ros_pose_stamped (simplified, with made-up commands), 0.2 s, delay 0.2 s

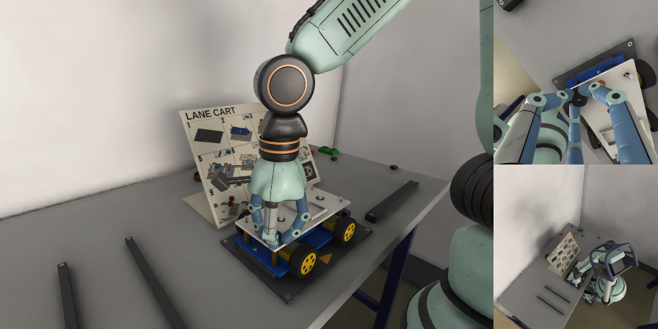R 212 230 90, -1 0 -100, 52 -85 0, 15, tips 0 -12 145, 18 3 145, -15 7 145. Base. Camera -20 488 360, 71 -60 -37, -64 -77 0
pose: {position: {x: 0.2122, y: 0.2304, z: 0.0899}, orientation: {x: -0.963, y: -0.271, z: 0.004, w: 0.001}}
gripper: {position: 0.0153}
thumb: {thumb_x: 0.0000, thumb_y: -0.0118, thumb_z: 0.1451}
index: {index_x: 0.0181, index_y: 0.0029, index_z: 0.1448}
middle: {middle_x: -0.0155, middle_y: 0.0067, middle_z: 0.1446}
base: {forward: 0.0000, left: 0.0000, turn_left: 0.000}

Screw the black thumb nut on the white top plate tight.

pose: {position: {x: 0.2130, y: 0.2300, z: 0.0900}, orientation: {x: -0.961, y: -0.278, z: 0.006, w: 0.003}}
gripper: {position: 0.0003}
thumb: {thumb_x: 0.0010, thumb_y: 0.0032, thumb_z: 0.1371}
index: {index_x: -0.0157, index_y: 0.0045, index_z: 0.1268}
middle: {middle_x: 0.0096, middle_y: -0.0052, middle_z: 0.1286}
base: {forward: -0.0001, left: 0.0000, turn_left: 0.000}
